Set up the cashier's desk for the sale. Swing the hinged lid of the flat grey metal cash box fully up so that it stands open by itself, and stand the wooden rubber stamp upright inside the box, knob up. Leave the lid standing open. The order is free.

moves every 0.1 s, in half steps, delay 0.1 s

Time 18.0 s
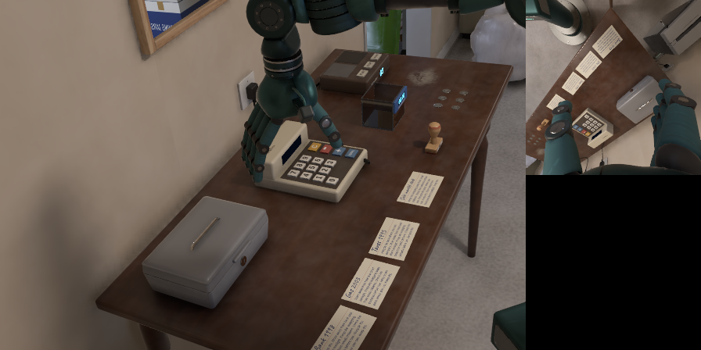C534 R493643472500600500404500471126t500424645i535574647m512574647r488574647l465574647

hold
R492516511501506504500t500503500i500496500m500496500r500496500l500496500
R479544525504516513500t500507500i500493500m500493500r500493500l500493500
R469564535507524519500t500510500i500491500m500491500r500491500l500491500
R469564537508528524500t500510499i500490499m500490499r500490499l500490499
R469562535508528526500t500509499i500490499m500490499r500490499l500490499
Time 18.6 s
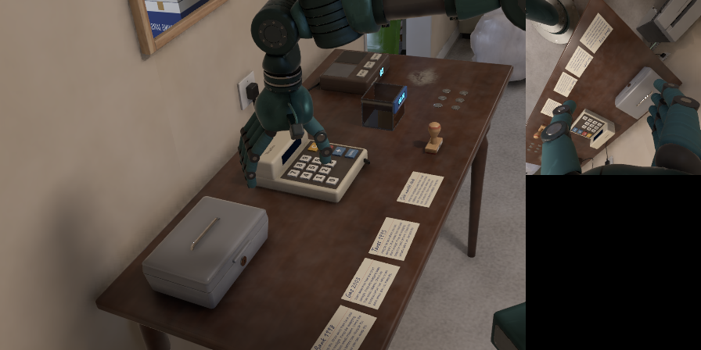C534 R488652478491600504402492483115t500432645i535565647m512565647r488565647l465565647

R472560534507526528500t500508500i500489500m500489500r500489500l500489500
R472560532509526530500t500507499i500490500m500490500r500490500l500490500
R474558532507526530500t500507499i500489500m500489500r500489500l500489500
R474558530507526530500t500507499i500489500m500489500r500489500l500489500
R476558530507526530500t500508500i500488500m500488500r500488500l500488500
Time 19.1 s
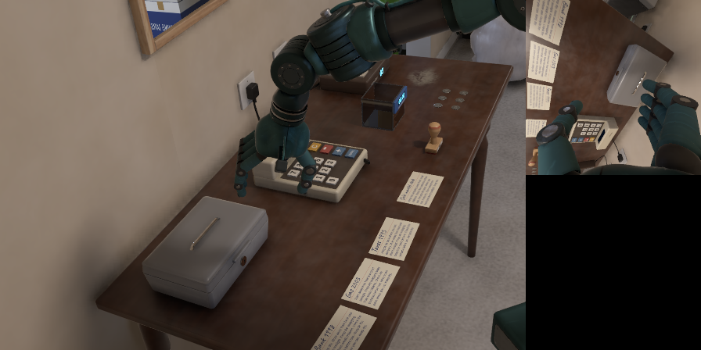C534 R480667486470594514405469505088t500442645i535548646m512548646r488548646l465548646

R477558528507524532500t500509500i500495500m500495500r500495500l500495500
R477560528504522533500t500510500i500495500m500495500r500495500l500495500
R475564526504522533500t500511500i500496500m500496500r500496500l500496500
R475568524504522533500t500511500
R475576524504520533500t500503500i500498500m500498500r500498500l500498500
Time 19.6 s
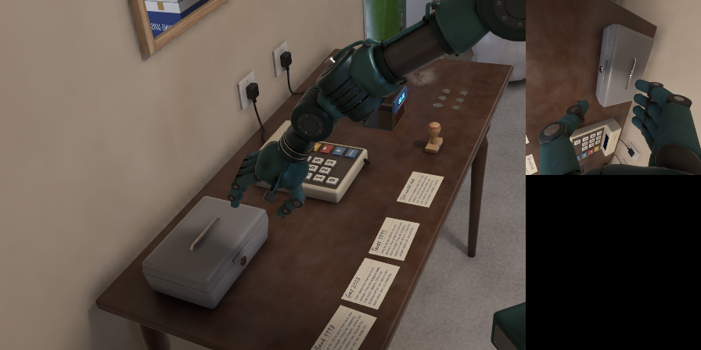C534 R474683494450582526420444522067t500453645i535539647m512539647r488539647l465539647

R475584526502518535500t500512499i500494500m500494500r500494500l500494500
R475588524502516533500t500501500i500499500m500499500r500499500l500499500
R476590520501512529500t500504500
R479580513500508520500
R484568511
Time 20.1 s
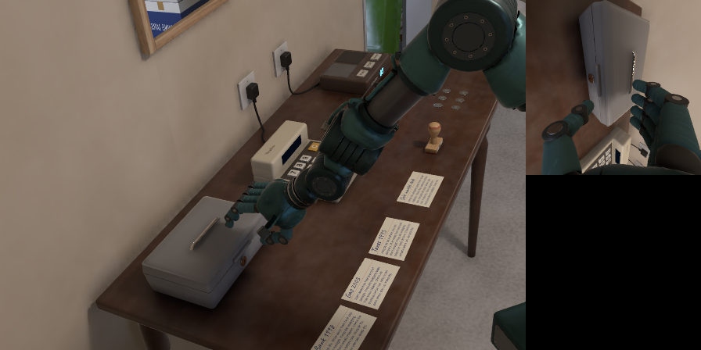C534 R467704500434566536441425531058t500460645i535536647m512536647r488536647l465536647

R491544506
hold
R500504500
hold
hold
R485508505
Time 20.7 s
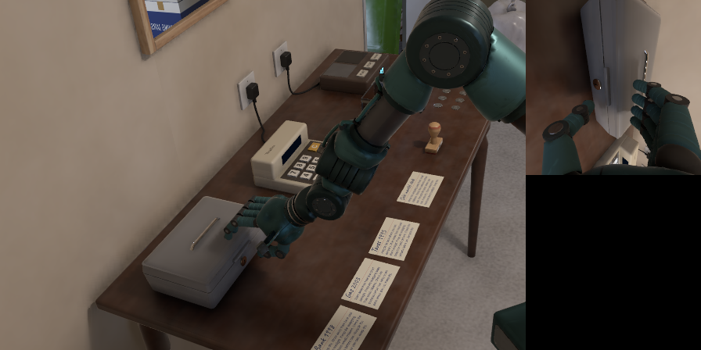C534 R466711501433565536443424531058t500461645i535536647m512536647r488536647l465536647

R471514513
R467512516
R473502514
R484492507
R493484503
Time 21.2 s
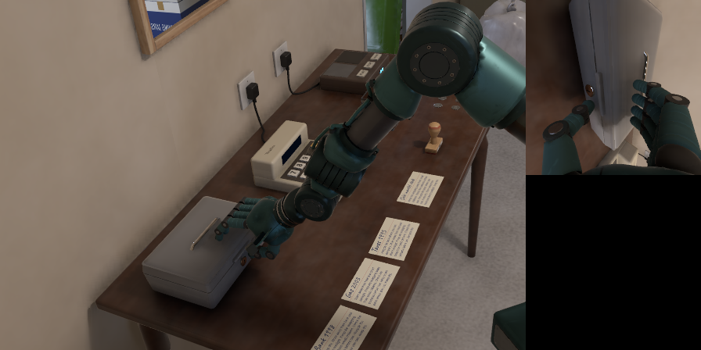C534 R460713504433565536443424531058t500461645i535536647m512536647r488536646l465536647

R498474502
R498470502
R495468503
R493466505t500505499
R488466508
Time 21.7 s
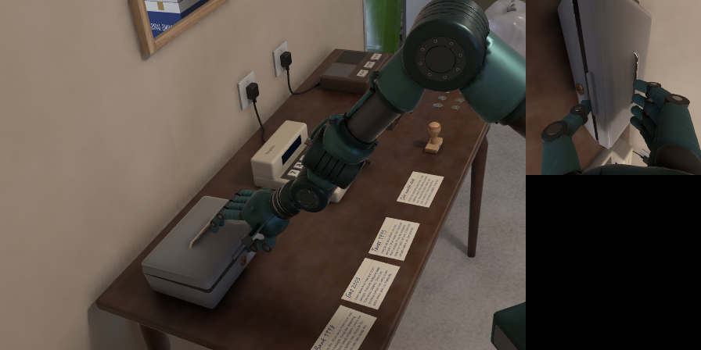C534 R459707504433565536443424531061t500457645i535536647m512536647r488536647l465536646

R482464511t500506499
R478466512
R478466512t500506499
R484478507t500505500
Rt500505500
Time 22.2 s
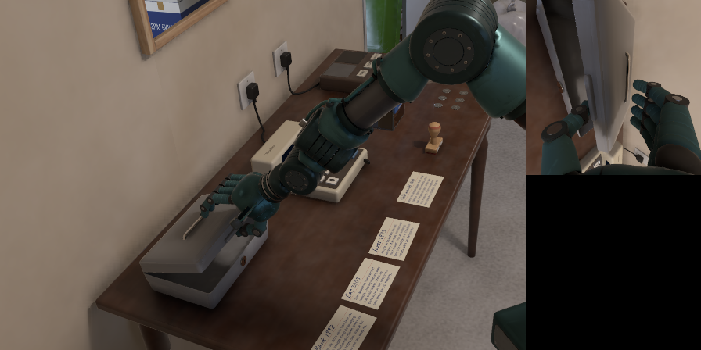C534 R455699507433565536443424531058t500460644i535536647m512536647r488536647l465536647

hold
hold
R491488506t500502500i500498500m500498500r500498500l500498500
R479476513t500500501i500495500m500495500r500495500l500495500
R471468515i500492500m500492500r500492500l500492500
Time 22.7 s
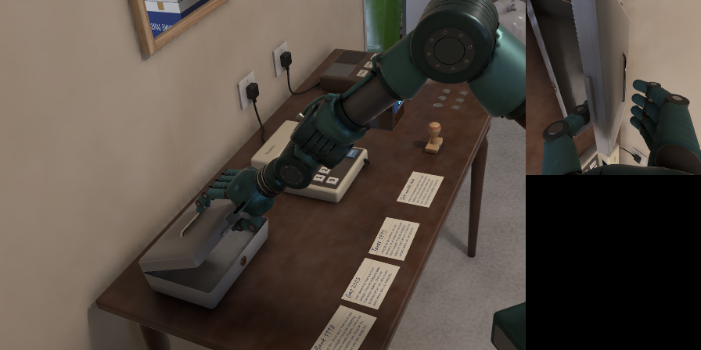C534 R453696508433565536443424531055t500462644i535536647m512536647r488536647l465536647

R469470517i500489500m500489500r500489500l500489500
R464466520498500498500t500501500i500488500m500488500r500488500l500488500
R460466521497500493500t500501500i500488500m500488500r500488500l500488500
R457468523t500503500i500502500m500502500r500502500l500502500
R457474523t500507499i500504500m500504500r500504500l500504500
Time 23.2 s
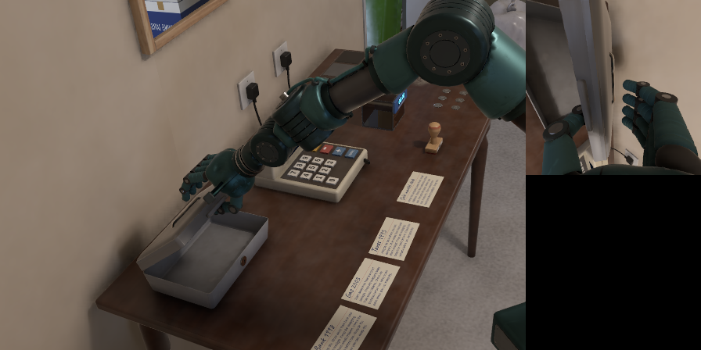C534 R444688513435567536441426532042t500461645i535521647m512521647r488521647l465521647

R457476523t500511498i500503499m500503499r500503499l500503499
R458480521t500511498
R462486520t500511498i500496499m500496499r500496499l500496499
R466490518t500509499i500496500m500496500r500496500l500496500
R469492517t500508499i500495500m500495500r500495500l500495500
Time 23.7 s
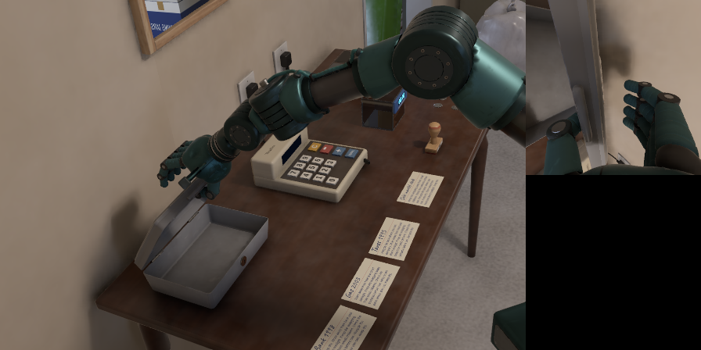C534 R433683518435567535441426532034t500470643i535523646m512523646r488523646l465523646

R469494517t500507499i500496500m500496500r500496500l500496500
R466496518498500498500t500507499i500496500m500496500r500496500l500496500
R462496520497500493500t500507499i500496500m500496500r500496500l500496500
R457498523495500491500t500503500
R457500523495500493500t500500501
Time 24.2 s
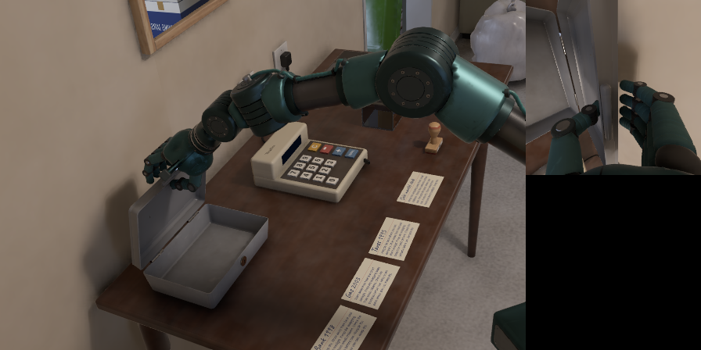C534 R424682523437570534439428533020t500478642i535517646m512517646r488517646l465517646

R457504525495500493500t500501500i500498500m500498500r500498500l500498500
R459506523497500493500t500502500
R466510520t500500502i500502501m500502501r500502501l500502501
R473508514t500502502
R484504507500500500500t500498501i500501500m500501500r500501500l500501500
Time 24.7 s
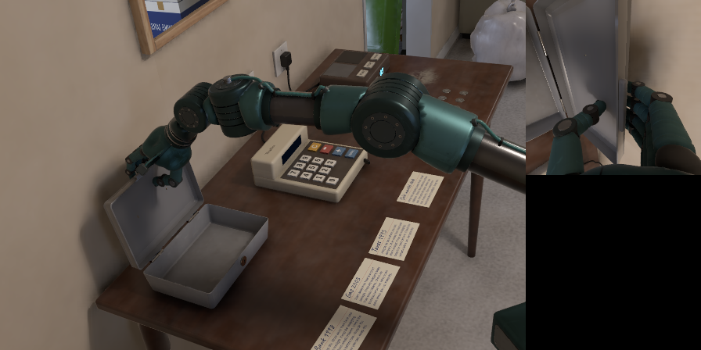C534 R415683528441574532435433535019t500479643i535516646m512516646r488516646l465516646

R493502503t500503499i500498499m500498499r500498499l500498499
Rt500502500i500501500m500500499r500499500l500499500
Ri500501500m500501500r500501500
Rm500501501l500501501
R500494500502500502500t500496500i500505500m500506501r500506500l500506500
R498486502503500505500t500492500i500508500m500509500r500508500l500510499
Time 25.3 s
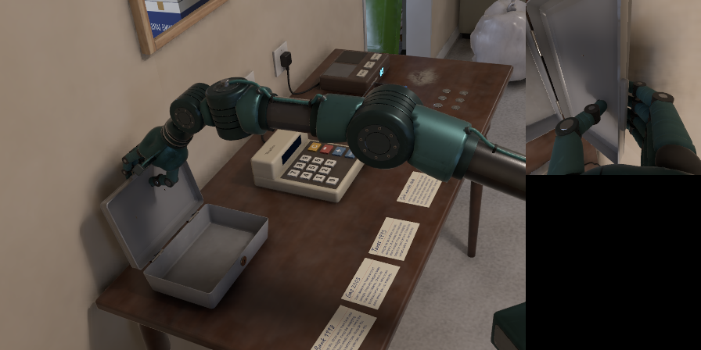C534 R413684529441574532435433535019t500481644i535517646m512517646r488517646l465517647

R498476502505500509500t500489500i500511500m500511500r500510500l500511499
R500468500506500511500t500487500i500513500m500511500r500511500l500511500
R514460492504500511500t500487500i500513500m500511500r500511500l500511500
R532458481503500509500t500489500m500509500r500509500l500509500
R562462482504500503500r500506500
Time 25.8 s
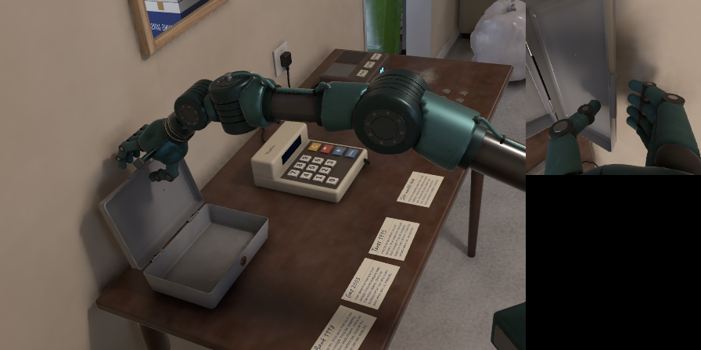C534 R414677529436569535440427533044t500469644i535532646m512531647r488531647l465531646

R591478492
R608494509501502492500
R612502522500502486500
R610506532501502482500
R608508543502502480500
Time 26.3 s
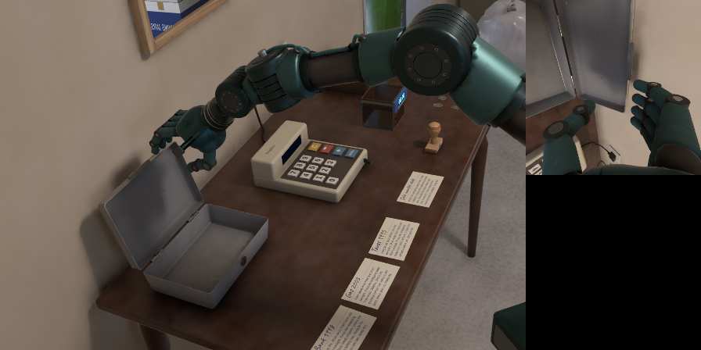C534 R433672528437568537439427531056t500462644i535537646m512537647r488536647l465537646

R605510547500500480500
R607512551498500477500
R604512553498500477500
R601512550496500477500
R602512553496500477500
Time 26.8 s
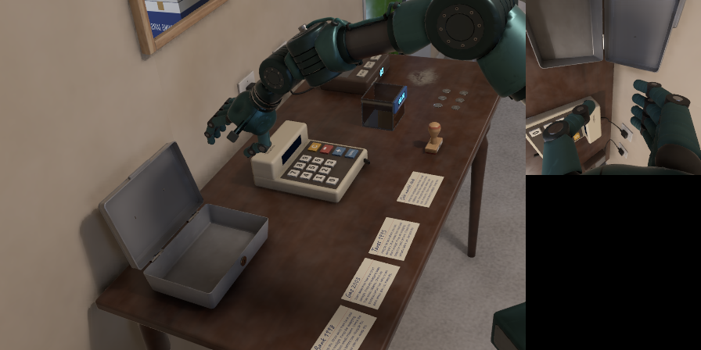C534 R464675540451579537427440531057t500462644i535537646m512537647r488537647l465537646

R602512553494498477500
R603510551494498477500
R604510553492498476500
R603512551490498478500
R602512553490498478500
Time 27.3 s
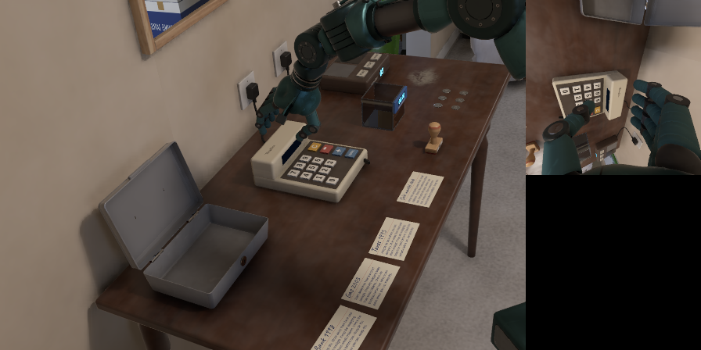C534 R491678554467589532416457533057t500462644i535537646m512537647r488537647l465537646

R602512553489498480500
R600512552489500480500
R604512555487500481500
R602512553487498483500
R604512553486500485500
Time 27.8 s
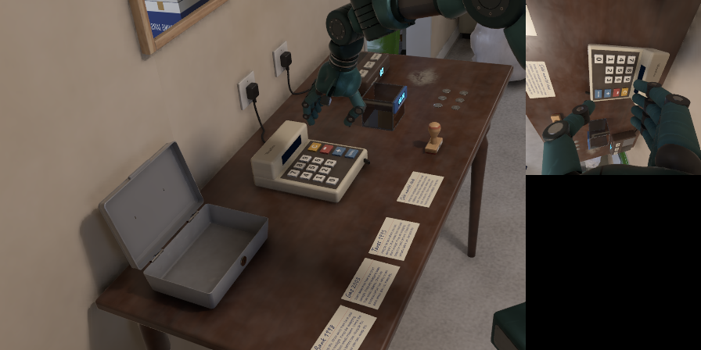C534 R518681567483596523409476535057t500462644i535537646m512537647r488537647l465537646

R603512551486500485500
R602512553484502487500
R604512553484502487500
R604512553486502489500
R602516553487504492500
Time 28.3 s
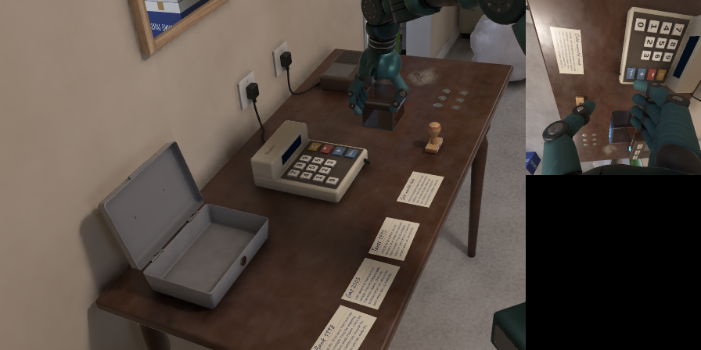C534 R545684580495599510408491537057t500462644i535537646m512537647r488537647l465537646

R604524553489506494500
R599536550491506494500
R589546546492508497500
R578556540496510497500
R562558529500510500500
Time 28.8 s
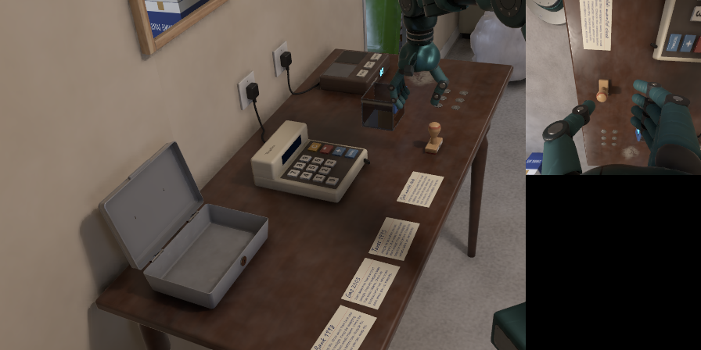C534 R571692593500600500409500542057t500462644i535537646m512537647r488537647l465537646

R545556520500508500500
R528540513500506500500
R511520506
hold
hold
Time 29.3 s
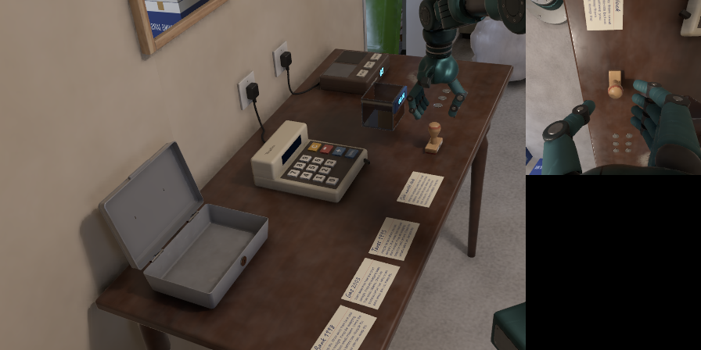C534 R581703598500600499412500547057t500462644i535537646m512537647r488537647l465537646

hold
R498530500t500504500i500497500m500496500r500497500l500497500
R496560499t500507500i500493500m500493500r500493500l500493500
R498568498t500510500i500490500m500490500r500490500l500490500
R500550500t500512500i500489500m500489500r500488500l500489500
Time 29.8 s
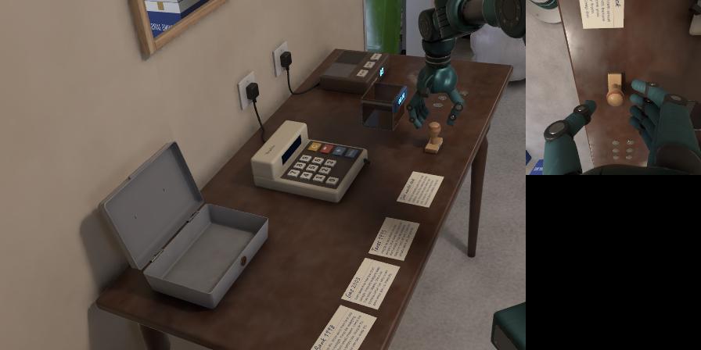C534 R581711598500600499412500547050t500465644i535533646m512532647r488533647l465533646

R500534500t500512500i500488500m500488500r500488500l500488500
R500522500t500512500i500488500m500488500r500488500l500488500
R500510500t500512500i500488500m500489500r500489500l500489500
R500504500t500505500i500495500m500494500r500495500l500495500
Rt500501500i500496500m500499500r500496500l500495500
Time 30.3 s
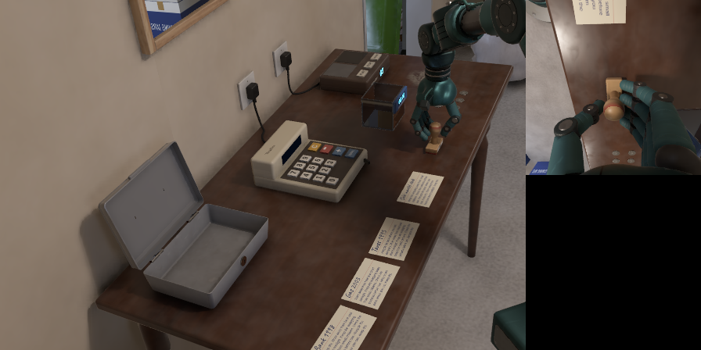C534 R581717598500600500412500547021t500478644i535517647m512517647r488517647l465518646

Rt500503499i500500499m500497499r500498499l500501500
Rt500508497i500499499m500496498r500497498l500499499
Rt500511496i500498499m500494498r500496498l500499499
hold
Ri500498500m500493498r500494499l500498500
Rr500494498
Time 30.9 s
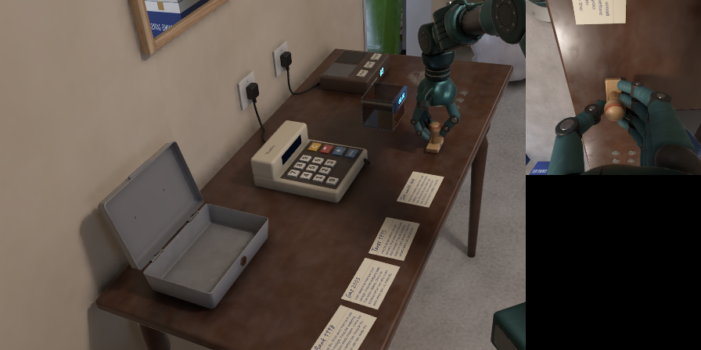C534 R581717598500600500412500547017t500481644i535513646m512517647r488516647l465514646

Rr500493498
Ri500499500
hold
R500492500
R500482500
R500462500
